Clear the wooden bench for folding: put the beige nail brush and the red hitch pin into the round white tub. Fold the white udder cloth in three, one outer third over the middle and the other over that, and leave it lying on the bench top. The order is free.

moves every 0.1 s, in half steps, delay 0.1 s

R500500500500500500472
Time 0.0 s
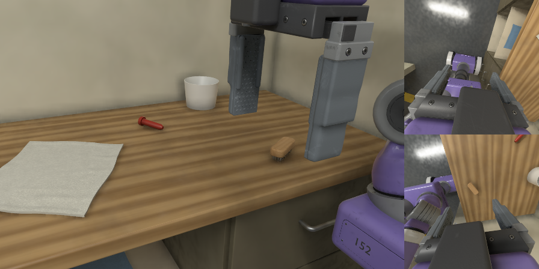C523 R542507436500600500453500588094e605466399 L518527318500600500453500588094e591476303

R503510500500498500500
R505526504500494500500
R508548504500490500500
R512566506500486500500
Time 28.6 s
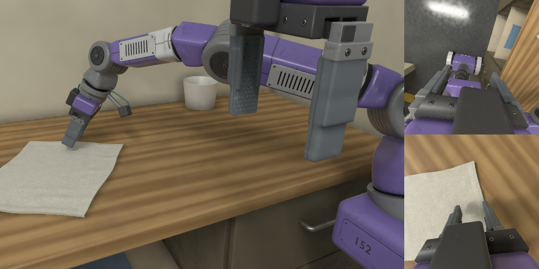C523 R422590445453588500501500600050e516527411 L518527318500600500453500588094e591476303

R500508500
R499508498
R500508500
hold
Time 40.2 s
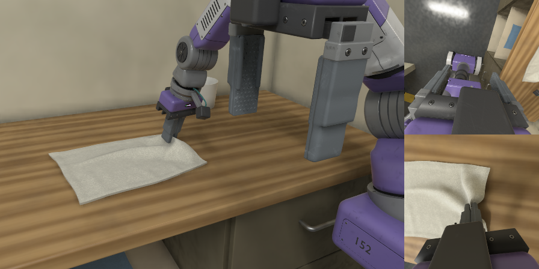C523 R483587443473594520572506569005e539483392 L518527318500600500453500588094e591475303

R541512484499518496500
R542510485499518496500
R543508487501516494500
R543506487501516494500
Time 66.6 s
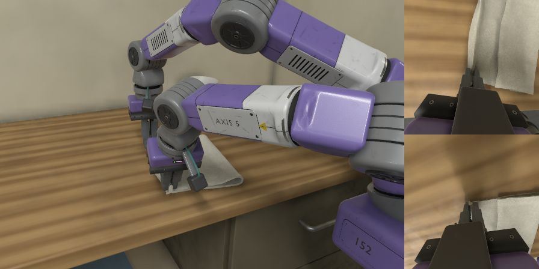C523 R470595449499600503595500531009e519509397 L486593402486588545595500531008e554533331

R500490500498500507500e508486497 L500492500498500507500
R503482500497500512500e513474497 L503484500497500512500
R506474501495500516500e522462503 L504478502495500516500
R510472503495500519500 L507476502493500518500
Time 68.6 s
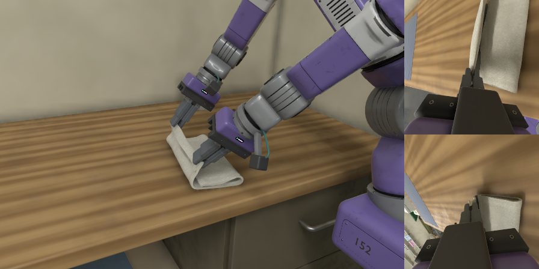C523 R486583455442581487577559525006e548482417 L501582406436571529577559524007e577494344

R525512509495502519500 L523512507495500519500
R525516509495500516500 L523516507495500516500
R523520507495500514500 L523520507495500514500
R519518508497500512500 L519520505499500511500
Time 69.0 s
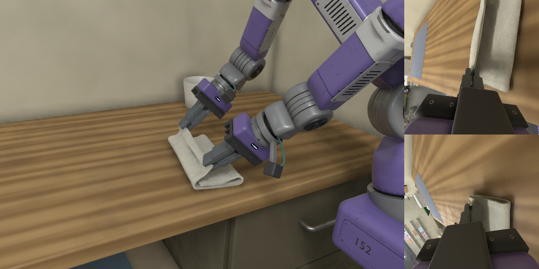C523 R491585456432571485568570522006e548484422 L506584408427563526568570521007e580495349

R515514506499500508500 L514516505499500508500
R508508501 L507508502
R503504500
hold
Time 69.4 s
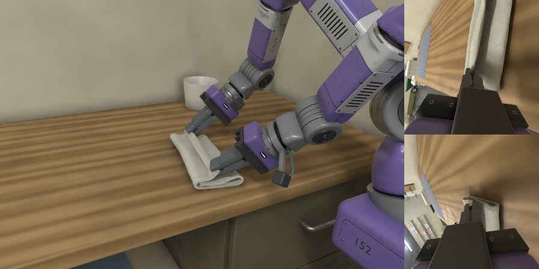C523 R494588457427567484564574521006e546487425 L509588409423559525564574520007e580497352

hold
R500500500500500500523 L500500500500500500521
hold
R499498498
hold
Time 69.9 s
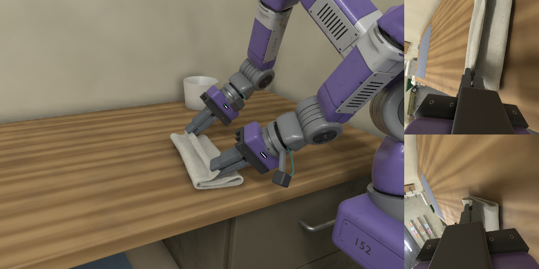C523 R494588457427567484564574521006e546488425 L510588409423559525564574520016e580497352

hold
hold
hold
L497498500
R497498500
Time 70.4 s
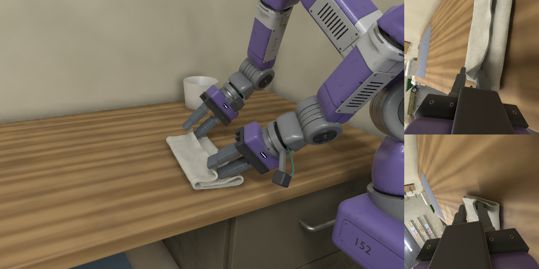C523 R494588457427567484564574521029e546487425 L510587409423559525564574520028e580497352

R497496500 L497498500
R497496500 L497498500
L497496500
R498498501
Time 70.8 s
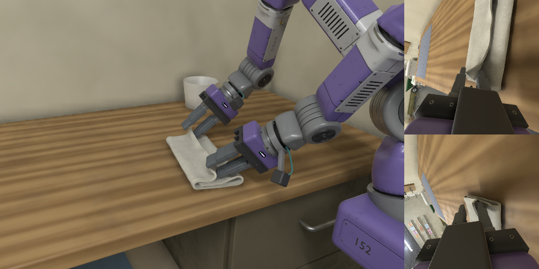C523 R494587457427567484564574521029e547487424 L509587409423559525564574520028e580497351

hold
L500500500
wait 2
R510496503500500497500 L511494501500500497500
R519492505502500493500 L524488502502500493500
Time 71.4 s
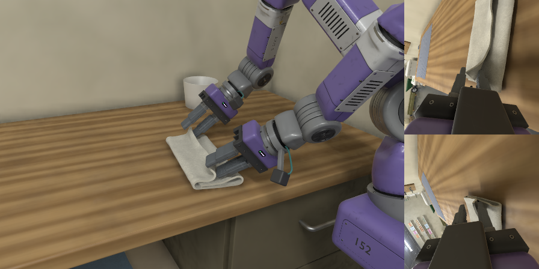C523 R494587457427567484564574521029e547487424 L509587409423559525564574520028e580496351

R530484510504500489500 L535484503504500489500
R535478513503500485500 L541482501505500484500
R531476514505500481500 L533480497505500481500
R523476513507500479500 L526480495504498479500
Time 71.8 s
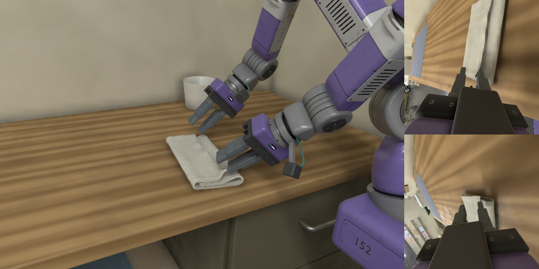C523 R499584459433573485569568523029e552483423 L515583409428564527569568522028e583491349

R516478511507500479500 L519480492504498479500
R514480512505500481500 L518480494504498479500
R514480512505500481500 L515480493504498479500
R514478512507500479500e515486486 L512478493502498480500
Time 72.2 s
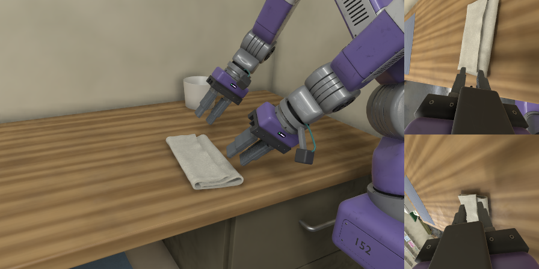C523 R504579462444582489579556526029e559477420 L521579408438574528579556526028e586486344

R512476509507500479500 L509478488501498479500
R509474508505500481500 L506476485503498478500
R509474511505500481500 L503476485501498479500
R510474510504500479500 L502474486501498479500
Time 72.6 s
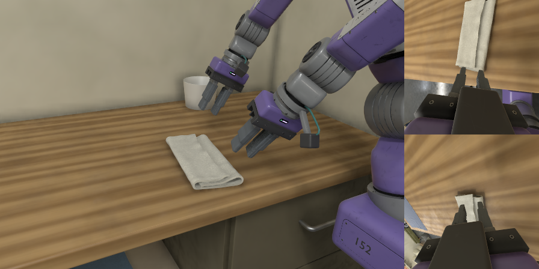C523 R506574464457590494586543528029e562475418 L523574406450582529586542528028e583484334

R510472510504500479500 L496472485501500479500
R512470509505500481500 L490472480498500478500
R512468509505500481500 L487472477498498478500
R510468510505500481500 L487470477498498478500
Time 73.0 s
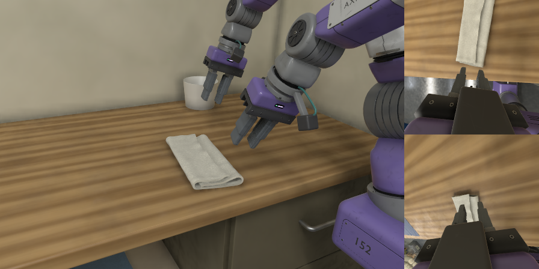C523 R509567466471596497591528530029e564473416 L522568402463588529591528529028e577487325

R507468509505500481500 L484468477498498478500
R505470506505500481500 L483468475497498480500
R505476504503500485500 L484474479498500484500
R504482502501500489500 L489480486499500488500
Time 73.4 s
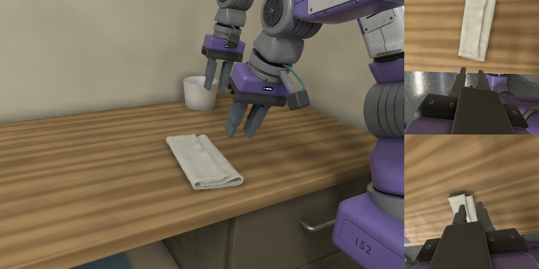C523 R510560468485599501594514530029e562473413 L519561397478594527594514530028e572490319

R503490500 L495490494
hold
hold
hold
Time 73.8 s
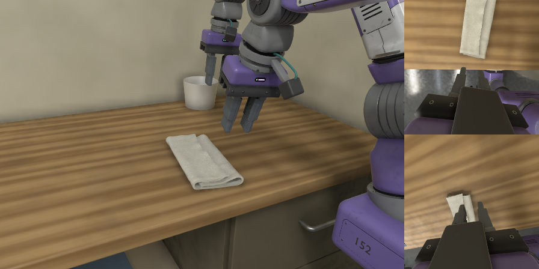C523 R511558469490599502595509530029e560473412 L518558395483595527595509530028e571492319

R491508492500500497478 L496508508500500497479
R478518482 L489520519502500496500
R466530473501500494500 L479532529502500493500
R460540468501500492500 L477540536502500493500
